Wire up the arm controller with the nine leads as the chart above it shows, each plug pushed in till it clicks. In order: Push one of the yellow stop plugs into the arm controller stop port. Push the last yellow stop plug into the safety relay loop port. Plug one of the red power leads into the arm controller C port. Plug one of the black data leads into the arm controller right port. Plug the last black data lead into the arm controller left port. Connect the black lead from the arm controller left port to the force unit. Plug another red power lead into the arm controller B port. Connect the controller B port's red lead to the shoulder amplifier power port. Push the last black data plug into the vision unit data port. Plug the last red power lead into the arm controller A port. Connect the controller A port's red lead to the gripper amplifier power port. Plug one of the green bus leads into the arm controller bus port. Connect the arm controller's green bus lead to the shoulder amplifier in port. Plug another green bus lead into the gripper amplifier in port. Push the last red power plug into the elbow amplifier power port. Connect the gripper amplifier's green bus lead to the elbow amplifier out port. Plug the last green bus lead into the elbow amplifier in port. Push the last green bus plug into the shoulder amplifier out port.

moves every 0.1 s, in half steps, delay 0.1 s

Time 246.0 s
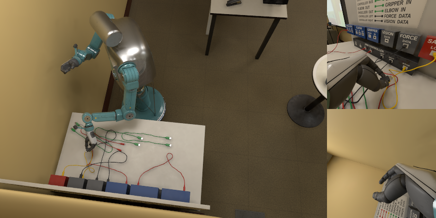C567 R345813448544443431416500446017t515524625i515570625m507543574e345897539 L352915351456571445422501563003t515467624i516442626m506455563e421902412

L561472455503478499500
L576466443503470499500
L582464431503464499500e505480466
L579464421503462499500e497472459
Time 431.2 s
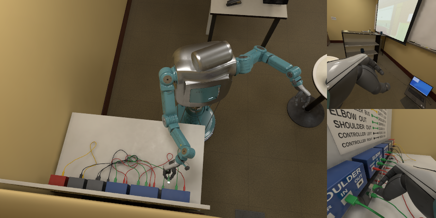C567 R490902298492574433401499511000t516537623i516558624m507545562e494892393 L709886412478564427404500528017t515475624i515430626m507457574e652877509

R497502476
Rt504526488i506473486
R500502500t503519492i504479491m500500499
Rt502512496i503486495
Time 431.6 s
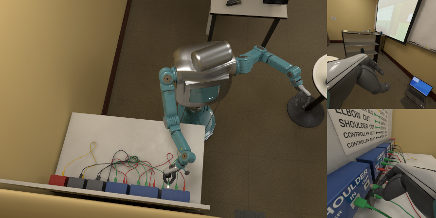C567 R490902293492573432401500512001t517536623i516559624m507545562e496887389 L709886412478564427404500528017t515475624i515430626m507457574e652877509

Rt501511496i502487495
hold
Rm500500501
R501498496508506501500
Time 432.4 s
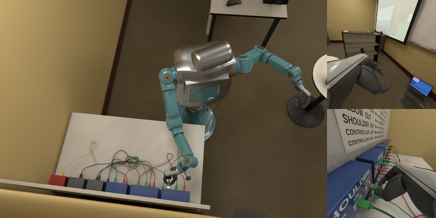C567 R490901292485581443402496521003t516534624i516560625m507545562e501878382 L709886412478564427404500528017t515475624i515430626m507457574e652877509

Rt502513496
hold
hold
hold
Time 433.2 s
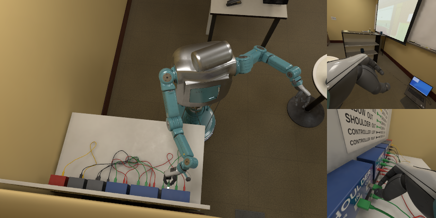C567 R490901291486582444402496519003t516534624i516559625m507545562e501877382 L709886412478564427404500528017t515475624i515430626m507457574e652877509

R499500491
R501498492
hold
R501498498
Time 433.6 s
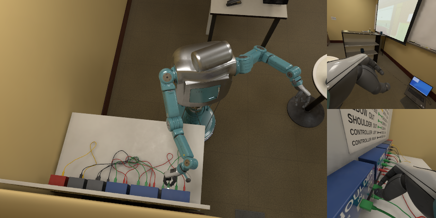C567 R490901290486581444402496519003t516534624i516559625m507545562e501876381 L709886412478564427404500528017t515475624i515430626m507457574e652877509

Ri502486495
Rt503515495i503485494
Rt503519493i503481492
Rt503522491i504478490
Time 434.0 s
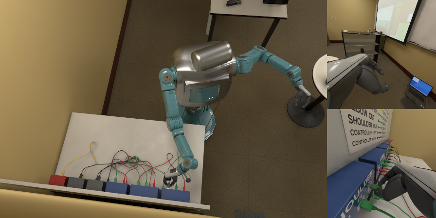C567 R490901290486581444402496519003t516534624i516559625m507545562e501876381 L709886412478564427404500528017t515475624i515430626m507457574e652877509

Rt504526489i505476489
Rt504529487i505473486
Rt504531485i504469483
Rt504526489i505475488
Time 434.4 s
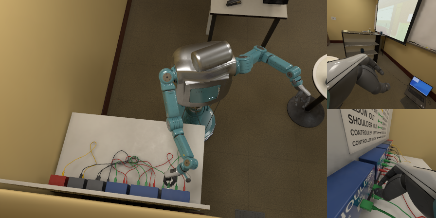C567 R490901290486581444402496519002t517535624i516559624m507545562e501875381 L709886412478564427404500528017t515475624i515430626m507457574e652877509

Rt502519493i503482492m500500499
R499500497t502513496i502487496
R500500494500502500500i502487495
R499498491500504500500t502514495i502486495m499500500
R500498487t503518494i503482493
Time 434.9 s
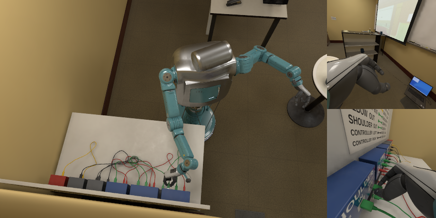C567 R490901289485582444402496520003t516534624i516560625m507545562e502874380 L709886412478564427404500528017t515475624i515430626m507457574e652877509

R500498487t504521492i504479491m500500501
R501498485t505524490i505476489
R499498483t505527488i506472487
R500498481t506530485i506469484
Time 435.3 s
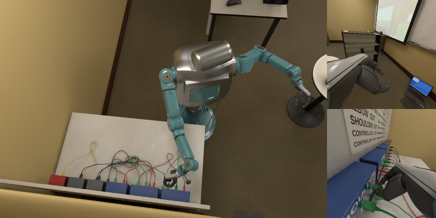C567 R490900288485582445402496521002t515535623i516560625m507545562e503870378 L709886413478564427404500528017t515475624i515430626m507457574e652877509

R499498478
R497498478498500499500i507468483
R499498478t505529486i506469484
R502496482
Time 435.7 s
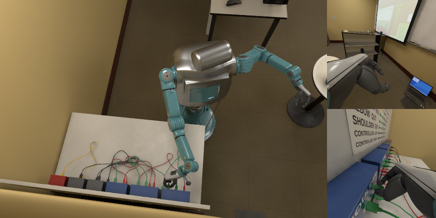C567 R490900286484582445403496522001t513536623i516560625m507545562e504867377 L709886413478564427404500528017t515475624i515430626m507457574e652877509

R503498486498498499500
R501502496
R499504504
R500504506
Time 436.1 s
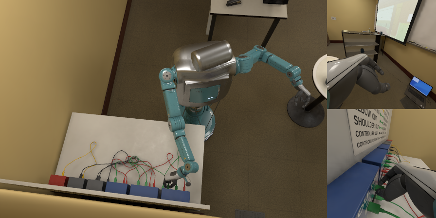C567 R490900286485582445402497522001t512537622i516561625m507545562e503869377 L709886412478564427404500528017t515475624i515430626m507457574e652877509

R500504506
R500502506
hold
hold
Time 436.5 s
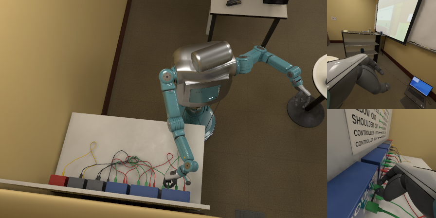C567 R490901287485582444402497521001t514536623i517560625m507545562e503871378 L709886412478564427404500528017t515475624i515430626m507457574e652877509

R501500503t503520492i503478491
Rt501505499i501495499
R500500500t500499500i500501500
Rt500499500i500501500
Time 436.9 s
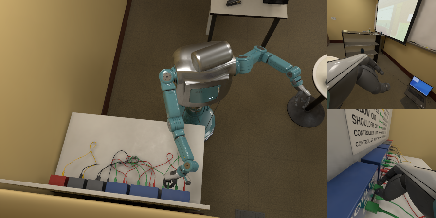C567 R490901287485582444402496521003t514535623i517562625m507545562e503870378 L709886412478564427404500528017t515475624i515430626m507457574e652877509

R501500498t500499500i500502500
R499500502t500498500i500502500
R501492522t501492500i500507500m500499503
R504482544497500501500t501491501i499507500m500499506
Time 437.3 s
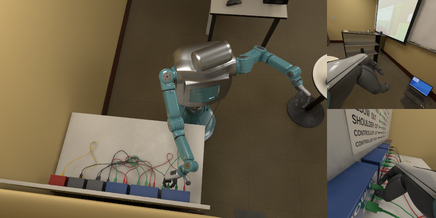C567 R490900288485582444402497521008t514532623i516565625m507545563e502872379 L709886412478564427404500528017t515475624i515430626m507457574e652877509

R508472564487500502500i499504500
R510466577475500504500t501496501m499500506e472584558
R511466582467500504500m499500506
R510470577465500505500m500500502
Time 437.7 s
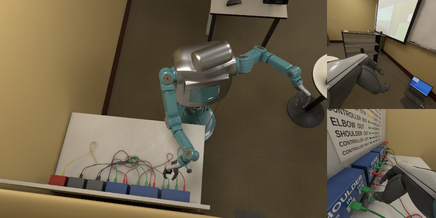C567 R492893303484571432402498521017t515525624i516569625m506544571e497889391 L709886412478564427404500528017t515475624i515430626m507457574e652877509

R508478564469500504500m500500502
R506484551478500503500m500500502
R504490531487502502500
hold
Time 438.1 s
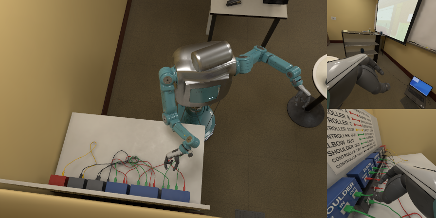C567 R493888314483558420402500521017t515524624i516569625m506544573e494898400 L709886412478564427404500528017t515475624i515430626m507457574e652877509

Rm500500501
R501500498500500500500
hold
hold
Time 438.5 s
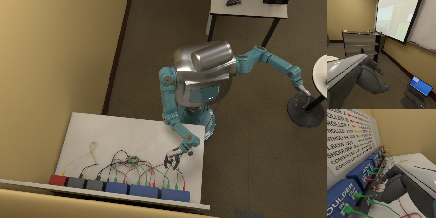C567 R493888314483558420402500521017t515524624i516569625m506544574e494898400 L709886412478564427404500528017t515475624i515430626m507457574e652877509

hold
hold
hold
hold
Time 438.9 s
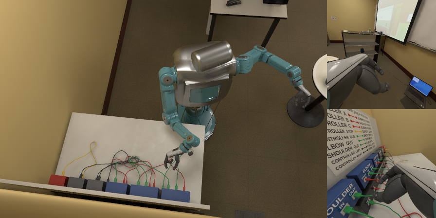C567 R493888314483558420402500521017t515524624i516569625m506544574e494898400 L709886412478564427404500528017t515475624i515430626m507457574e652877509

hold
hold
hold
hold
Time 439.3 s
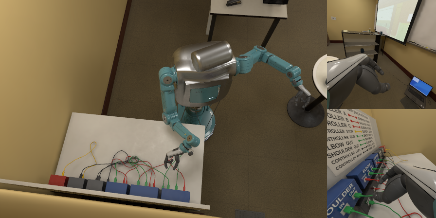C567 R493888314483558420402500521017t515524624i516569625m506544574e494898400 L709886412478564427404500528017t515475624i515430626m507457574e652877509

done
